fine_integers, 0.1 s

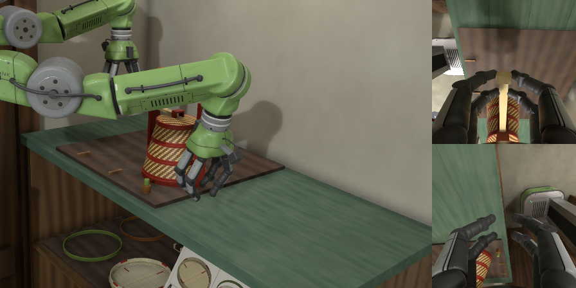R 427 -391 930, 2 21 -98, -100 9 0, 25, tips 18 -21 146, 18 20 146, -18 21 146, -18 -21 146. L 618 169 984, 0 -7 -100, 100 0 0, 20, tips 19 18 146, 18 -19 146, -18 -14 145, -18 13 145. Base. Camera -326 -1183 1405, 67 67 -33, 72 -68 8
42699,-39095,92953,-20119,21958,2118,2549,1844,-2100,14640,1842,2049,14643,-1842,2052,14617,-1842,-2052,14617,61760,16868,98382,21926,21855,-755,2024,1860,1762,14609,1842,-1862,14588,-1842,-1372,14482,-1842,1294,14451,0,0,0

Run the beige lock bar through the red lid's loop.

42703,-39100,92953,-20117,21958,2128,2576,1844,-2055,14656,1842,2085,14653,-1842,2088,14627,-1842,-2088,14627,61774,14028,98407,21857,21803,-768,563,1859,307,14031,1842,343,13655,-1842,251,13813,-1842,-374,13718,-11,2,0
